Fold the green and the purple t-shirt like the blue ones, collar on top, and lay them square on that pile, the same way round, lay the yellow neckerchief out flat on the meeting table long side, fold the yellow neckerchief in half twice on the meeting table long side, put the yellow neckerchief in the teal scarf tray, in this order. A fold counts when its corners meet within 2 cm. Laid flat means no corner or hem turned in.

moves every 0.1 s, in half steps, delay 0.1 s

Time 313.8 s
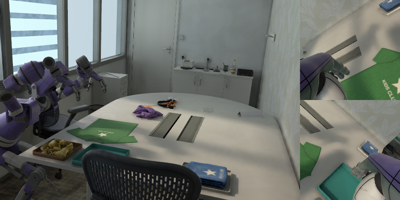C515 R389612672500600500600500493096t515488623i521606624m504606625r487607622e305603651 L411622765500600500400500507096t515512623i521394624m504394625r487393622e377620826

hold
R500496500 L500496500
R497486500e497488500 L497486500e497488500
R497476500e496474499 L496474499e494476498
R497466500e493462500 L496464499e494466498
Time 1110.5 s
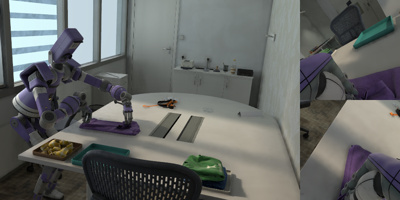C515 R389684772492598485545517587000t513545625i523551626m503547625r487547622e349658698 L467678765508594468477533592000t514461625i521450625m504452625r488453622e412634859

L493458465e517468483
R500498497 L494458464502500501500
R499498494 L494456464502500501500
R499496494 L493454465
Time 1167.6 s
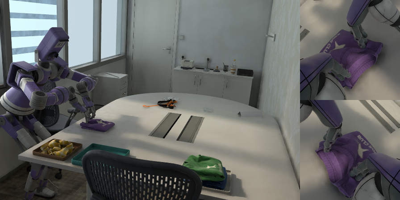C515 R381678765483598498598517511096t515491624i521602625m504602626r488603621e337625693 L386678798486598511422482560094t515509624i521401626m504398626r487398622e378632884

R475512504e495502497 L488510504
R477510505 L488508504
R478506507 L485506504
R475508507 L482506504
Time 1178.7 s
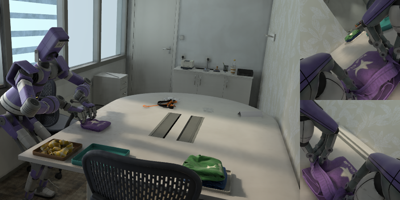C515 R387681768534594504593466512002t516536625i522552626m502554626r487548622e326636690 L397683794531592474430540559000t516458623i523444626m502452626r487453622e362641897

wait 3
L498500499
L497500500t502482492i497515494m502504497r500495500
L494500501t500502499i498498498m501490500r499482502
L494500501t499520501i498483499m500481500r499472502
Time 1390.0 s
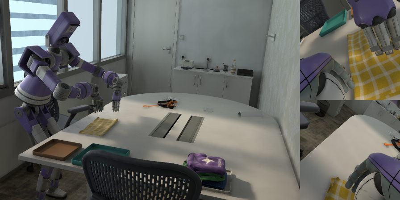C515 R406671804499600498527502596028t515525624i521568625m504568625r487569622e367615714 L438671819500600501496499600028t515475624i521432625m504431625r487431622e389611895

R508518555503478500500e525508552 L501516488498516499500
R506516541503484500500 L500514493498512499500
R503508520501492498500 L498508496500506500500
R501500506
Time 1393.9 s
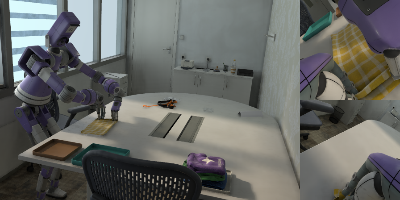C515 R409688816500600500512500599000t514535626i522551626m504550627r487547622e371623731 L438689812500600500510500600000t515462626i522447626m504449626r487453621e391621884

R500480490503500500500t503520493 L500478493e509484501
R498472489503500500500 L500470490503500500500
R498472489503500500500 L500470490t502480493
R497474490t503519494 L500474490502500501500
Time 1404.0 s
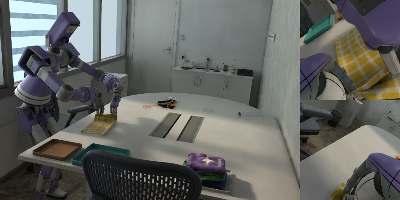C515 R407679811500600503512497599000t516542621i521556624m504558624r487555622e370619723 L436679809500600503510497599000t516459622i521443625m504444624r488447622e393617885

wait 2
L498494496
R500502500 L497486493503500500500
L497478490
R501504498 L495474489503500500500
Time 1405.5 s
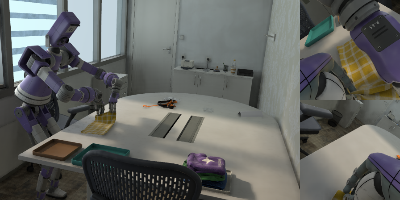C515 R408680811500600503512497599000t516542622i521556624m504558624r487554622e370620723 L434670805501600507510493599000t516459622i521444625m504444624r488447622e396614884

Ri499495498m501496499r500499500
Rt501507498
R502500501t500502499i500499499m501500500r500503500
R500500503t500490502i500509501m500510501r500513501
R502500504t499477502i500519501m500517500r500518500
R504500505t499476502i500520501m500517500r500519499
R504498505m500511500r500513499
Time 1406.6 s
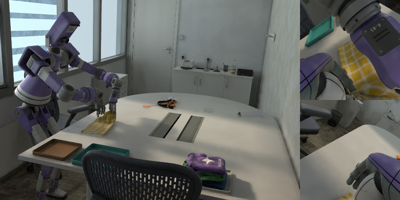C515 R409680813501600503512497599047t515516624i521578625m504578625r487578621e371619725 L434670805501600507510493599000t516459622i521444625m504444624r488447622e396614884

R509490509497500500500
R510488510497500500500
R509488511497500500500
R506492509
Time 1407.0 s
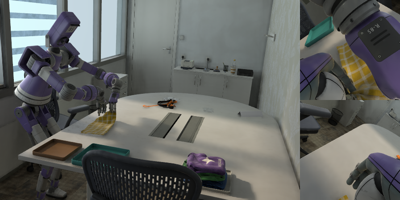C515 R411678815500600501512499599047t515516624i521578625m504578625r487578621e373618728 L434670805501600507510493599000t516459622i521444625m504444624r488447622e396614884

hold
hold
hold
hold
R500500500
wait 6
R499500502t500504500i500497500m500498500r500497500 L502506504
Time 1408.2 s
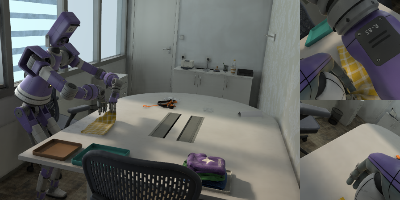C515 R411677816500600500512500599047t515516624i521578625m504578625r487578621e374617729 L434670805501600507510493599000t516459622i521444625m504444624r488447622e396614884

R498500503t500505500i500495500m500495500r500495500 L504512508
R494502505t500502500i500499500m499500500 L505520513497500500500
R492502504t501506499i500497500m500499500 L506524516
R492502504t500501500i500498500m500498500 L506528516497500500500
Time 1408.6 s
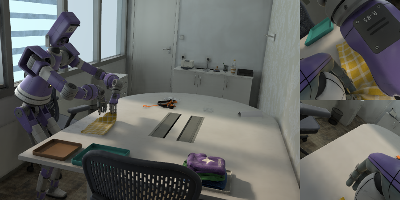C515 R411677817500600500512500599040t515520624i521575625m504575625r487573621e374618729 L435673807501600506510494599000t516459622i521444625m504444624r488447622e395615885

R492502504t500503500m500498500 L504528515497500500500
R492504504t500499500m500499500 L502530514497500500500
R494506505503500500500t500499500m500499500 L502530514496500499500
R494506505 L501530513496500499500
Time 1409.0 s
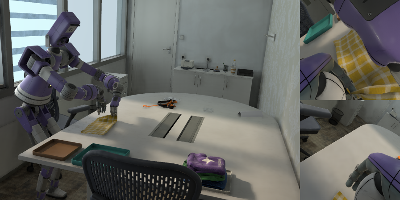C515 R409678818500600500512500599036t515522624i521572625m504573625r487573621e374618729 L436679811500600503510497599000t516459622i521444625m504444624r488447622e393617886

R495506504504500501500 L501530513497500500500
R495506504 L501526508497500500500
R496506502503500500500 L501520506
L502510504
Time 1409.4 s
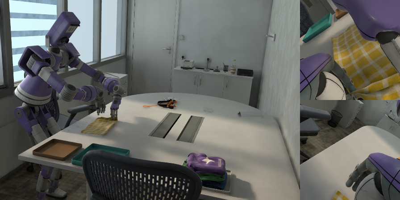C515 R408679819500600503512497599036t515521624i521572625m504572625r487573621e372620729 L436686813500600501510499599000t516459622i521444625m504444624r488447622e391619886

R500502500 L500504503
hold
hold
R505504496500502500500t500502500i500497500m500498500r500497500
R510510493500504500500i500499500m500499500r500496500
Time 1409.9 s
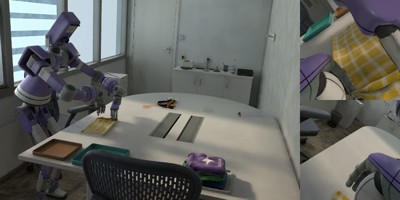C515 R408679819500600503512497599036t515521624i521572625m504572625r487573621e372620729 L437686813500600501510499599000t516459622i521444625m504444624r488447622e391620886

R511514491500504500500t501507499i500496499m500498500
R509514494500504500500t500503500i500498500m500497500
R508516496500504500500t500503500i500498500m500499500
R504518498501504498500t500499500m500499500
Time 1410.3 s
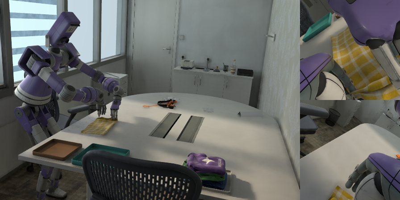C515 R410682817500600503514497599029t515526624i521569625m504571625r487569621e371621729 L437686813500600501510499599000t516459622i521444625m504444624r488447622e391620886

R502520501t500502500i500499500m500499500
R500522500t500508498i500496499m500497499
R499522502t500501500i500499500m500499500e500504507
R500522500t500496501i500502501
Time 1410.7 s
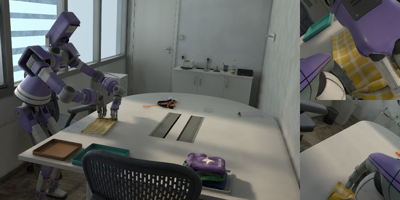C515 R410687817501600504517496599024t515529624i521567625m504568625r487569621e370623730 L437686813500600501510499599000t516459622i521444625m504444624r488447622e391620886

R503514500m500501501
Ri500501500
hold
Rt499496501
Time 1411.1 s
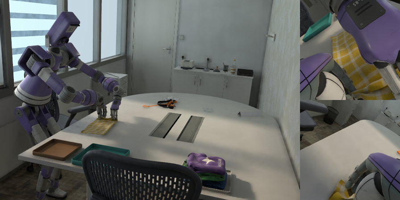C515 R411689817501600504516496599026t516528624i521568625m504568626r487569621e370624731 L436686813500600501510499599000t516459622i521444625m504444624r488447622e391620886

Rt499499501i500497500m500497500r500498500
R497508493t499501500i500499500m500499500r500494500
R497510490t500507499i500496499m500497499r500493500
Rt501512497i500493498m500496498
Ri500493498
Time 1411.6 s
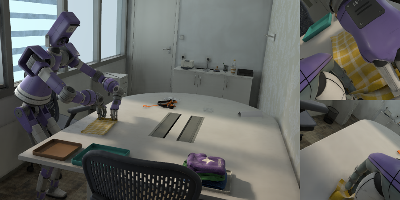C515 R410689817501600504517496599020t516531623i521566625m504566625r487564621e370624730 L436686813500600501510499599000t516459622i521444625m504444624r488447622e391620886

Rt500507498m500497499r500498500
Ri500497500m500498500
Rm500498500r500498500
Rt500502500m500498500
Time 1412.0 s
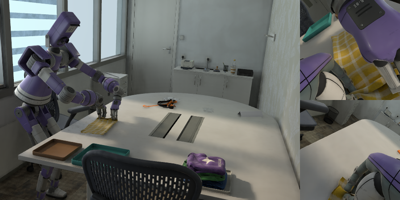C515 R410689816501600504516496599005t516541621i521559623m504562624r487561621e370624730 L436686813500600501510499599000t516459622i521444625m504444624r488447622e391620886

R500504497t500500501r500498500
Rt500497502i500501501m500499501r500498500
R498504496t500501500i500498500m500498500r500498500
R499506492t500504499i500496499m500497500r500498500
R497506490t500505499i500496499m500497500r500498500
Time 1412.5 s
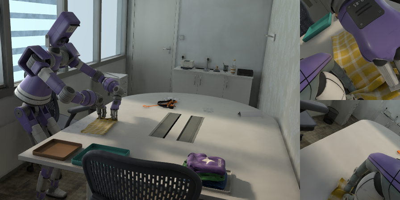C515 R410689816501600504516496599003t516541622i521558624m504560624r487558621e370624730 L436686813500600501510499599000t516459622i521444625m504444624r488447622e391620886

Ri500496499
Rt500505499i500495499m500497500r500499500
Rr500498500
Rt500503499i499496499
Rt500501500i499497500r500498500
Rt500499500i500499500m500499500r500501500
R500504497t500491502i500506501m500506501r500509501
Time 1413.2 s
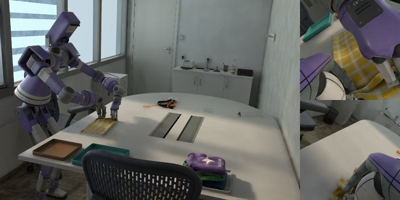C515 R410689816501600504516496599000t516542622i521557625m504558625r487555621e369624729 L436686813500600501510499599000t516459622i521444625m504444624r488447622e391620886

R501502498t499481502i500515501m500514501r500516501
R500498500t499477502i500518500m500517500r500518500
R500496500t499479501i500514500r500513499
R500494503t500484500i500506500m500505500
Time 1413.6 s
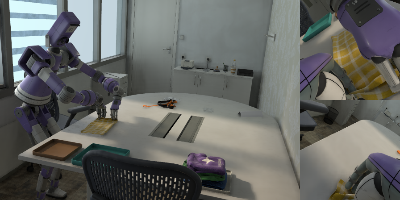C515 R410689816501600504516496599028t515528624i521570626m504571625r487570622e370624729 L436686813500600501510499599000t516459622i521444625m504444624r488447622e391620886

R501492506500502500500t500490500i500501500
R502492511500506500500t500499500
R502492514500508500500t500504500
R501492516500508500500t500505500
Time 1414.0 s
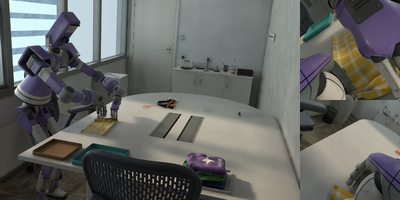C515 R410687816501600503518496598049t515512624i521576625m504576625r487576621e370623730 L437686813500600501510499599000t516459622i521444625m504444624r488447622e391620886

R501490513500510500500
R501488513500512500500
R501484513500514500500
R501478516500518500500
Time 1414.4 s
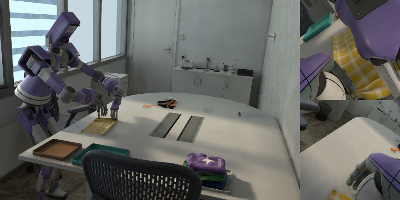C515 R411685820501600503526496596044t515517624i521576625m504576625r487576621e370623731 L437686813500600501510499599000t516459622i521444625m504444624r488447622e391620886

R502480511500516500500
hold
hold
R500500500
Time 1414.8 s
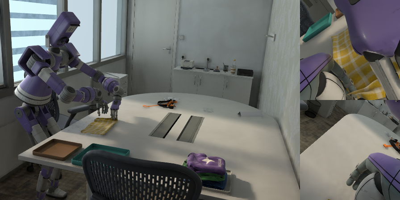C515 R411681822501600503536496593044t515517624i521576625m504576625r487576621e370624732 L437686813500600501510499599000t516459622i521444625m504444624r488447622e391620886

hold
hold
R500498497499506502500t500502500i500498500m500497500r500498500
R499496494499514502500t500501500i500499500m500499500r500496500
R497494493499520502500t501506500i500497500m500498500e496504492
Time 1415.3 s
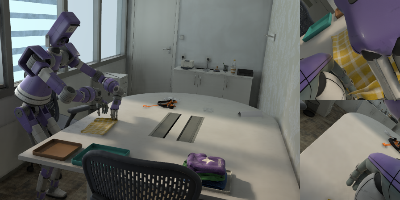C515 R411681822501600503539497592042t515518624i521575625m504574625r487575621e370624732 L437686813500600501510499599000t516459622i521444625m504444624r488447622e391620886

R497492490496526502500t500504500i500497500m500498500 Le503494502
R497490490496528502500t500504500
R499490492498526503500t499500500
R497492490498526503500
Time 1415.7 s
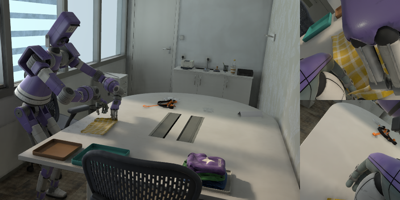C515 R410679820499600501556500583035t515523624i521572625m504572625r487572621e369626730 L437686813500600501510499599000t516459622i521444625m504444624r488447622e391619886

R495494489496528502500t500499500
R497492490496528502500
R497492490496528502500
R496492492496526502500
